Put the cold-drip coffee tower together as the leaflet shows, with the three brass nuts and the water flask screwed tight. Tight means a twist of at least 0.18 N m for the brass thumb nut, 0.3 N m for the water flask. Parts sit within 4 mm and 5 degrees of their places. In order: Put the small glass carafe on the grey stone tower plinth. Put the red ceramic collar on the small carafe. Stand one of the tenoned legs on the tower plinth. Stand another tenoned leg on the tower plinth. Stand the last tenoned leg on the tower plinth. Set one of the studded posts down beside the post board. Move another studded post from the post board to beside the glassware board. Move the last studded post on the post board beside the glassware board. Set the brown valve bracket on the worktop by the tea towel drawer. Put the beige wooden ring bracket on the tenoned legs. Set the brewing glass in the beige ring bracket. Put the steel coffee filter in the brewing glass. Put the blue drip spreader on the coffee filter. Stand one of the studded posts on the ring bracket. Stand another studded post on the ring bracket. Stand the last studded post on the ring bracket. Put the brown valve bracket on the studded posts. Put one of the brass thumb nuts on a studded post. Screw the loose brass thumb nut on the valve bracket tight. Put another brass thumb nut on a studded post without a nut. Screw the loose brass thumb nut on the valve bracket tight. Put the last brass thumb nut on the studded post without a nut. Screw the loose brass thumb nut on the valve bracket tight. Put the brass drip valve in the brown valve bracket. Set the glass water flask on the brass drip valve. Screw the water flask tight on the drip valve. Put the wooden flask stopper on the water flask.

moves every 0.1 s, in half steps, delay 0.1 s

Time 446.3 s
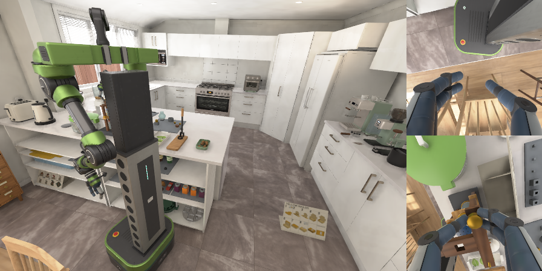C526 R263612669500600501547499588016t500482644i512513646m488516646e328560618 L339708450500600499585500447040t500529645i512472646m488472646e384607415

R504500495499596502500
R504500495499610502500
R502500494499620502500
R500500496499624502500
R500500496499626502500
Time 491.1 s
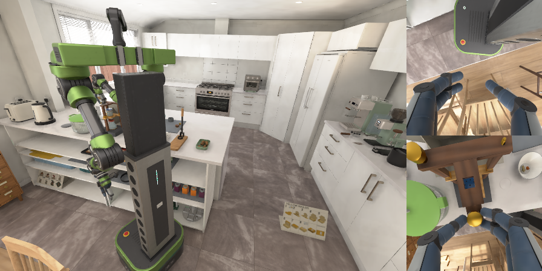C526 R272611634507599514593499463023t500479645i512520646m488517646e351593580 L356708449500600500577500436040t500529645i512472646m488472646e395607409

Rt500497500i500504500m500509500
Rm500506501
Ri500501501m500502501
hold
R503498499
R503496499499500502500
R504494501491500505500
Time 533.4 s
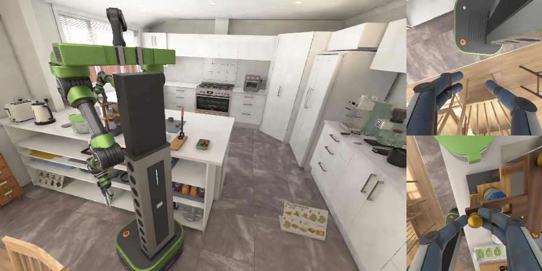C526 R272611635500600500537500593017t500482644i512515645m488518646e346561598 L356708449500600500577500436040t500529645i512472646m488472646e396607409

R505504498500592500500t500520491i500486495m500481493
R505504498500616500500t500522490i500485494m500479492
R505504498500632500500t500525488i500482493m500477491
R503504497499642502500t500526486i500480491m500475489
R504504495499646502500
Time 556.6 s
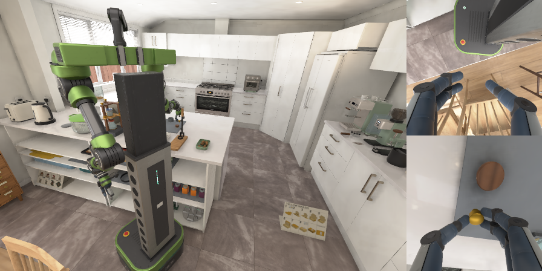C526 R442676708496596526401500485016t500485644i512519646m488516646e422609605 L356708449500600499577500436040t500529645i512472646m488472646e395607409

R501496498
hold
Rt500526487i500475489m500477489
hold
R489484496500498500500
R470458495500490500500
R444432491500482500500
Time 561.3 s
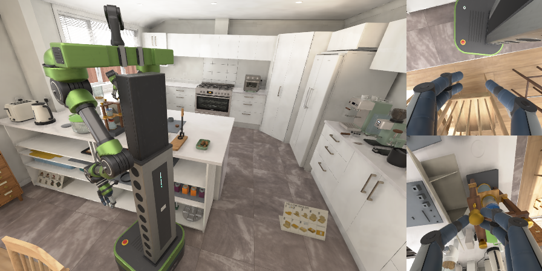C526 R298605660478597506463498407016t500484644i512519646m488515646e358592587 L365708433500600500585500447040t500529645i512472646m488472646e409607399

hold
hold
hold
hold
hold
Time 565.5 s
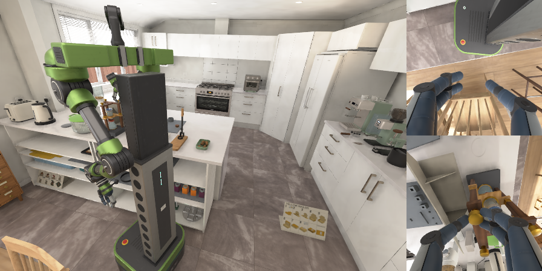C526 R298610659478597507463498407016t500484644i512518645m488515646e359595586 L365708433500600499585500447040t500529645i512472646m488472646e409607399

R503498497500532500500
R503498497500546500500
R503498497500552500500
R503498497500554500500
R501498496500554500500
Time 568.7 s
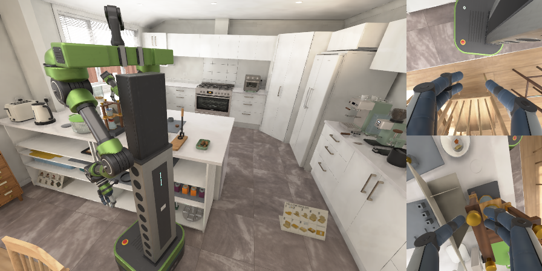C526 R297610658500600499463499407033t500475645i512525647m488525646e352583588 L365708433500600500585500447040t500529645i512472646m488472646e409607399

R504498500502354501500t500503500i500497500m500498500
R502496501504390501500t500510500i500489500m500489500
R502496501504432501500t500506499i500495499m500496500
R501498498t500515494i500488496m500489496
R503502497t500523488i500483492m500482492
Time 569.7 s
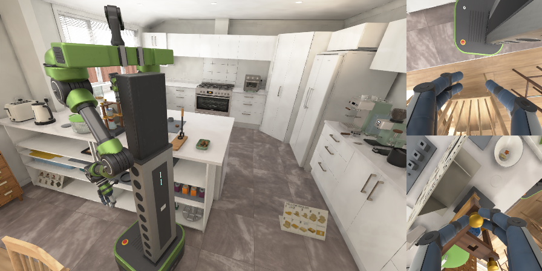C526 R298610659500600500547500412017t500483643i512515645m488519645e360594588 L365708433500600500585500447040t500529645i512472646m488472646e409607399

R501506498500644500500t500524488i500482492m500478491
R499504497501652498500t500525487i500481492m500477491
R500504500501654498500
R500504500501650496500
R500504500501644496500
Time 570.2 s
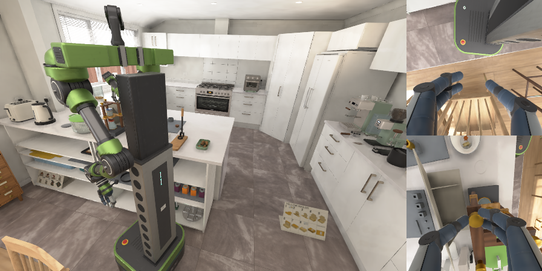C526 R298611658499600499461498408016t500484643i512515645m488518645e352583588 L365708433500600500585500447040t500529645i512472646m488472646e409607399

R503504499501614496500
R503504499501574496500
hold
R504504500501514498500
hold
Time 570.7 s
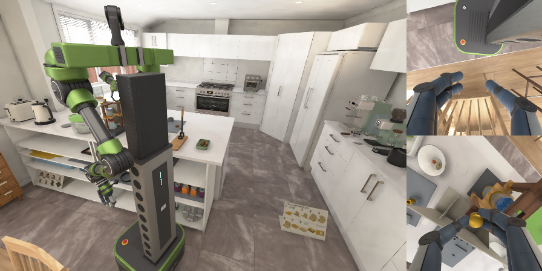C526 R297610659499600500411499454016t500484643i512515645m488518645e346563593 L365708433500600500585500447040t500529645i512472646m488472646e409607399

hold
Rt500523489
Rt500511496i500491497m500489496
R503504497501492498500t500499500i500500501m500500501
R503504497500458500500t500499500i500502500m500502500
R503504497500418500500t500498500i500503500m500503500
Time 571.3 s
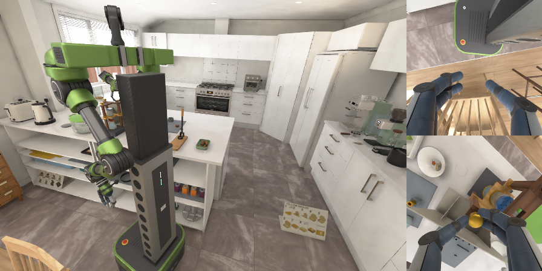C526 R297610659499600500411499454018t500482643i512515645m488519646e346563593 L365708433500600500585500447040t500529645i512472646m488472646e409607399

R505504498500384500500t500498500i500503500m500503500
R505500498503364499500i500502500m500502500
R506498496503354499500
R505496498504350500500
R505496498504350501500
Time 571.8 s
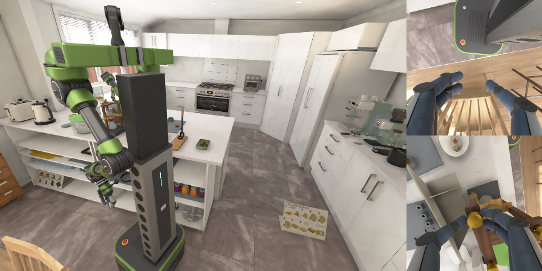C526 R297611659500600499462498408025t500479644i512519645m488522646e352584588 L365708433500600499585500447040t500529645i512472646m488472646e409607399

R504496500504352501500t500498502i500500502m500499501
R504492501504386501500t500503502i500498501m500492501
R504488501504428501500t500497502i500497501m500496501
Rt500497500i500495500m500495500
R503496499t500509497i500494498m500493497
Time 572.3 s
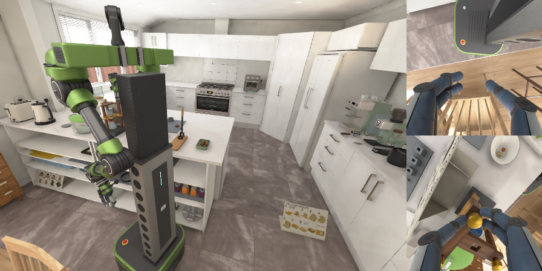C526 R298611659500600500546500411023t500479646i512518647m488519647e360594588 L365708433500600499585500447040t500529645i512472646m488472646e409607399

R501502498t500521492i500487495m500485494
R501506498500502500500t500529486i500481491m500479490
R501504498498536499500t500528485i500480490m500477489
R501504496498580499500t500528486i500479490m500476489
R501502496498620499500
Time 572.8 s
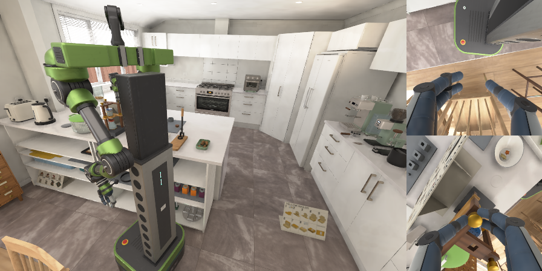C526 R298611659500600500548500412016t500482644i512514645m488517646e360594588 L365708433500600500585500447040t500529645i512472646m488472646e409607399

R500502496500642500500
R499502497503652499500m500475489
R501502498503654499500
R501502498503650499500
R502502501501644498500
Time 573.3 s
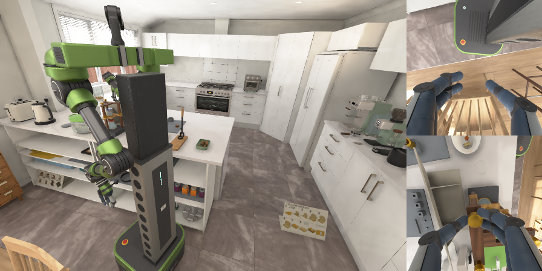C526 R298611658499600499463498407016t500482644i512514645m488517646e352584588 L365708433500600500585500447040t500529645i512472646m488472646e409607399

R502502501501618496500t500514494i500489496m500487495
R504502500501576496500t500499500i500499500m500499500
R504502500501516496500t500499500i500501500m500501500
R505504498501454498500t500498500i500503500m500503500
R503502499500404500500t500498500i500504500m500504500
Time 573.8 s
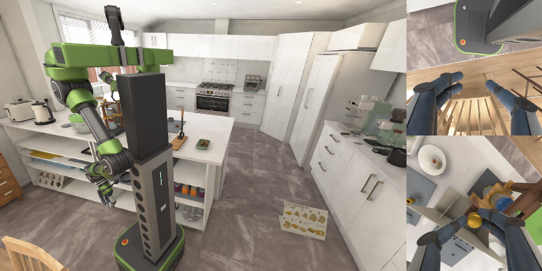C526 R297611659500600500413500452019t500480644i512515645m488518646e346565593 L365708433500600500585500447040t500529645i512472646m488472646e409607399

R503502497500372500500t500497500i500504500
R505498498502358501500
R507498498503352499500
R507498498504350500500i500503500m500502500
R505498498504350500500t500499501i500504501m500503500
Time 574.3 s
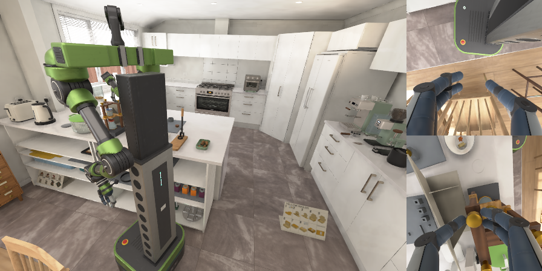C526 R297611659499600499471499404027t500477644i512519646m488522646e353585588 L365708433500600499585500447040t500529645i512472646m488472646e409607399

R503494499504366501500t500504501i500497501m500495500
R503488499502406501500t500509501i500497501m500495500
R502486501501448503500t500506500i500496500
R503492499t500498500i500495500m500495500
R503498499t500503499i500497499m500496499
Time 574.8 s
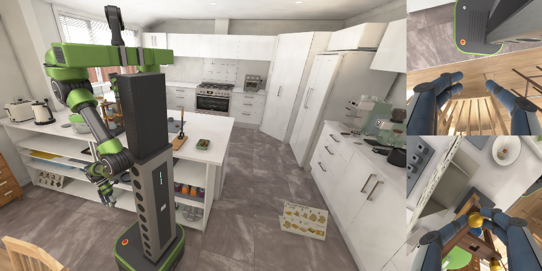C526 R298610659500600500548500412021t500481646i512519647m488520647e360594588 L365708433500600499585500447040t500529645i512472646m488472646e409607399

R501504496500498500500t500516493i500489496m500488495
R501506496500516500500t500528487i500482492m500482492
R501504496500558500500t500530484i500479490m500477490
R501502496500602500500t500526487i500481492m500479491
R501502498500634500500t500527486i500479491m500477490
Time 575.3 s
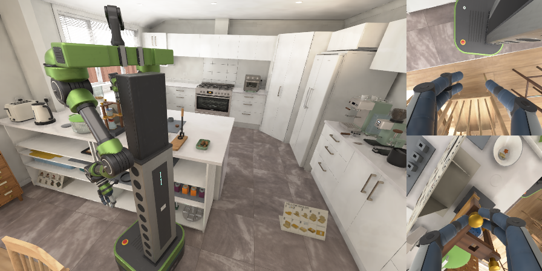C526 R298611659500600500544500410016t500483644i512515645m488518646e360594588 L365708433500600500585500447040t500529645i512472646m488472646e409607399

R501502498500648500500
R501502498501652498500
R501502498501652498500
R500502500501650496500
R502502501501636496500t500520491i500485494m500483493
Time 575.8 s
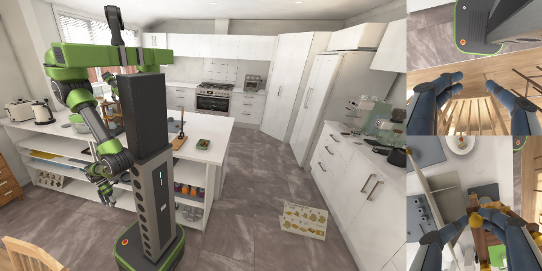C526 R298611658499600499454498411016t500484644i512515645m488518646e351582589 L365708433500600500585500447040t500529645i512472646m488472646e409607399

R504502500501596496500t500506498i500495499m500495499
R505502498501546496500t500499500i500501500m500501500
R505502498501478498500t500498500i500502500m500502500
R503502499500422500500t500497500i500503500m500503500
R503502499500382500500t500497500i500504500m500504500
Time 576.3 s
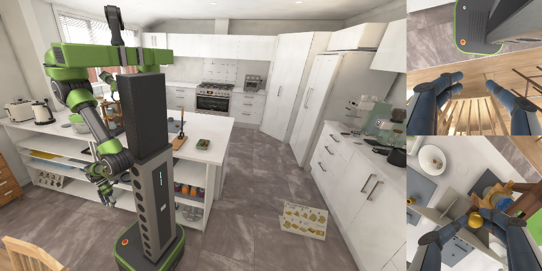C526 R298611659500600500414500449020t500481644i512517646m488520646e346566593 L365708433500600500585500447040t500529645i512472646m488472646e409607399

R505498498502362501500t500497500m500503500
R506496496503354499500
R506496496504350500500i500502500
R505498498504350500500t500499500i500503500m500501500
R504498500504354501500t500501501i500498501m500497500
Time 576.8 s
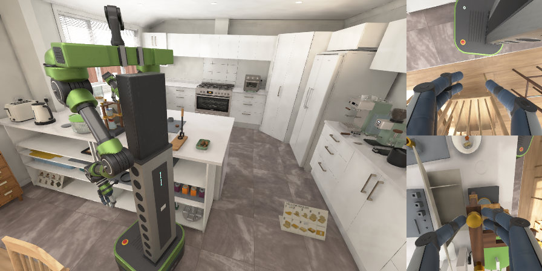C526 R297611658500600499483499401028t500477644i512521646m488523646e354587587 L365708433500600499585500447040t500529645i512472646m488472646e409607399

R502492501504390501500t500508501m500495500
R502488501501432503500
R500488500t500504500i500495500m500495500
Rt500497500i500495500m500500499
Rt500505498i500497499m500496499
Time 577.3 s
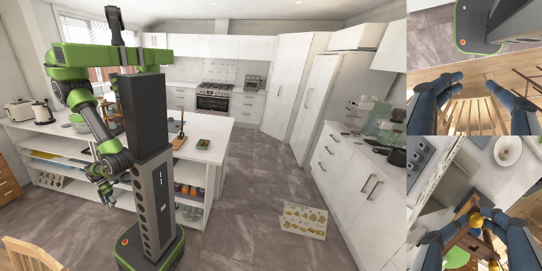C526 R298611659500600500550500413021t500482646i512519647m488521647e360594588 L365708433500600499585500447040t500529645i512472646m488472646e409607399

Rt500518493i500491496m500489496
R503496497t500525489i500486494m500483494
Rt500523489i500484493m500481493
Rt500525487i500481492m500478491
R503498497t500527485i500479490m500475490
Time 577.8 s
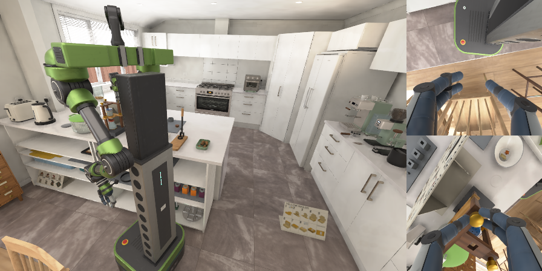C526 R298610659500600500551500414016t500485644i512516646m488520646e360594588 L365708433500600499585500447040t500529645i512472646m488472646e409607399

R503502497
R503504497
R501506498502504501500t500522489i500483493m500479492
R501506498501540498500t500519491i500485494m500482493
R501506498501586498500t500522489i500483493m500479492
R501506498498624499500t500525487i500481492m500477491
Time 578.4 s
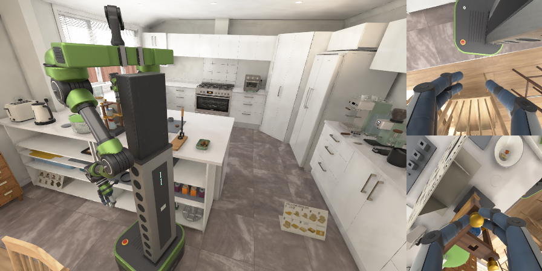C526 R298610659499600500547500412016t500485644i512516646m488520646e360594588 L365708433500600500585500447040t500529645i512472646m488472646e409607399

R499506497500644500500t500528485i500479490m500475489
R499506497501652498500t500527485
R501504498503654499500
R501504498503648497500i500479491
R500504500501642496500t500526486i500480491m500476490
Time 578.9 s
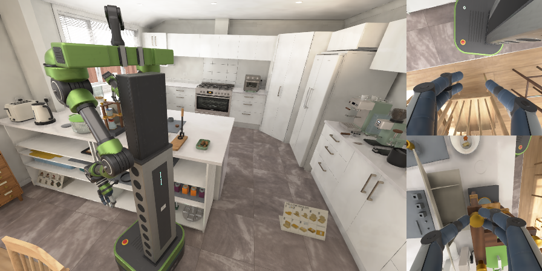C526 R298611659499600499461498408015t500485644i512516645m488520646e352583589 L365708433500600500585500447040t500529645i512472646m488472646e409607399

R503504499501614496500t500513495i500490497m500488497
Rt500499500i500500501m500500501
R505504498501510498500t500499500i500502500m500501500
R503504497501448498500t500498500i500503500m500503500
R503504497500400500500t500497499i500504499m500503499
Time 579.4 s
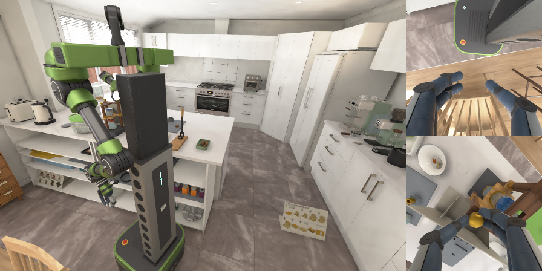C526 R297611659499600500413500451019t500483644i512517646m488521647e346565593 L365708433500600500585500447040t500529645i512472646m488472646e409607399

R503502497500370500500t500494500i500505500m500505500
R503498497503356499500t500493501i500505501m500502500
R505496498503352499500
R505498498504350500500
R506498500502350501500
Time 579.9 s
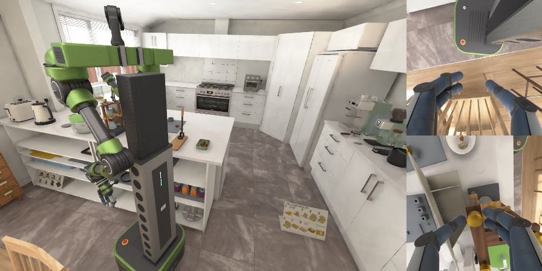C526 R297611659500600499473499404032t500475645i512523647m488525646e353586588 L365708433500600499585500447040t500529645i512472646m488472646e409607399

R504496501504370501500t500507500i500495500m500493500
R504490501504410501500t500511500m500489500
R502488501t500507500i500495500m500494500
R501494496t500499500i500495500m500500499
R501498496499494502500i500495500m500500499
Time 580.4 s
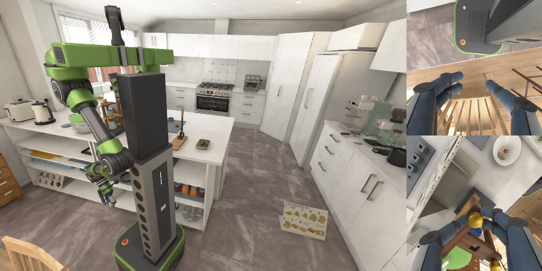C526 R298611659500600501548500412021t500481646i512519647m488519647e360594588 L365708433500600499585500447040t500529645i512472646m488472646e409607399

R502502494t500511496i500493497m500491497
R503504497500520500500t500522491i500487494m500483494
R503504497498564499500m500484495
R501502496498606499500t500521490i500486494m500482493
R501502498500636500500t500523489i500484493m500479492
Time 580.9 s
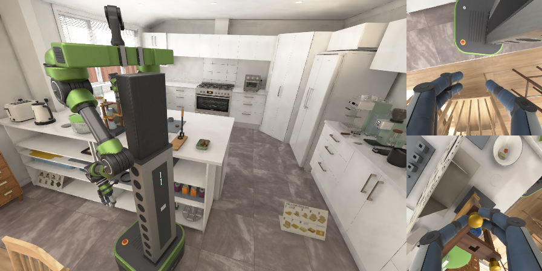C526 R298611659500600500542500409017t500483644i512516646m488518646e360594588 L365708433500600499585500447040t500529645i512472646m488472646e409607399

R499500497501648498500t500526488i500481492m500477491
R500500500503652499500t500528485i500479490m500474489
R500500500503652499500i500479491
R500500500503648499500
R503500499501632496500t500519492i500486495m500483494
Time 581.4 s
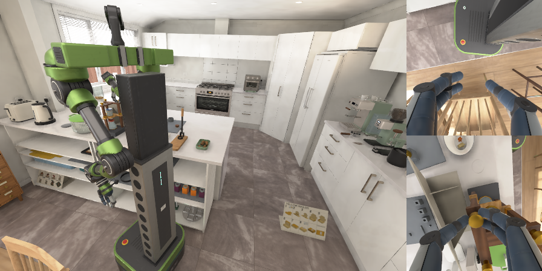C526 R298611659499600499452498412016t500484644i512515645m488518646e351582589 L365708433500600500585500447040t500529645i512472646m488472646e409607399

R504500500501592496500t500504499i500497499m500496499
R505500498501538496500t500499500i500501500m500501500
R505502498501470498500t500498500i500502500m500502500
R505500498500416500500t500497500i500503500m500503500
R505500498500378500500t500497500i500504500m500504500
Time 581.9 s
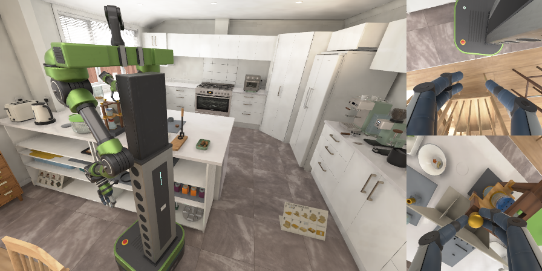C526 R298611659500600500414500449020t500481644i512517646m488520646e346567592 L365708433500600500585500447040t500529645i512472646m488472646e409607399

R505498498500360500500t500497500m500503500
R505498498503352499500m500501500
R505498498503350499500i500502500
R504498500504350500500t500498500i500503500m500501500
R503496499504356501500t500502501i500497501m500496500
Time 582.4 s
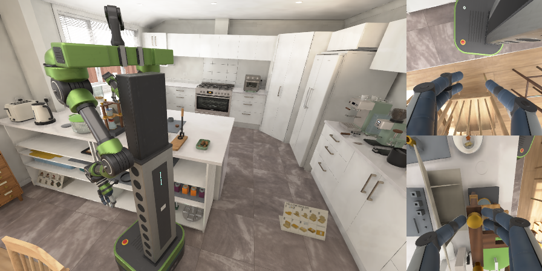C526 R298612658500600499485499401028t500477644i512521646m488523646e354588587 L365708433500600499585500447040t500529645i512472646m488472646e409607399

R502492501504394501500t500508501i500497501m500491500
R502486501501436503500t500505501i500496501m500496501
R503490499t500499500i500495500m500495500
R501496498t500501499i500497499m500498499
R501502498t500513495i500492497m500490496
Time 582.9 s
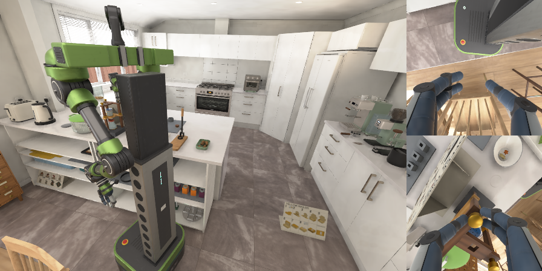C526 R298611659500600500550500413022t500480646i512518647m488520647e360594588 L365708433500600499585500447040t500529645i512472646m488472646e409607399

R501506498500508500500t500525489i500485493m500483493
R503504497500546500500t500532483i500479490m500476489
R501504496500590500500t500529484m500475489
R501502496500626500500t500528485
R499502497501644498500i500479491
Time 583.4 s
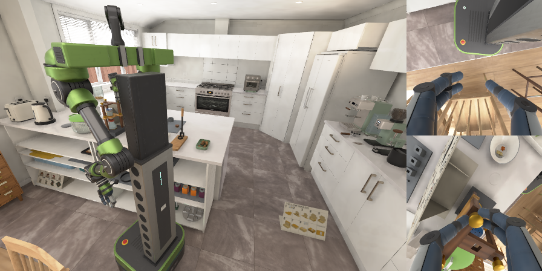C526 R298611659500600499535499406016t500484644i512515645m488518646e359593588 L365708433500600499585500447040t500529645i512472646m488472646e409607399

R499502497503652499500
R498502499503654499500
R500502500503650499500
R502502501501644496500
R504502500501610496500
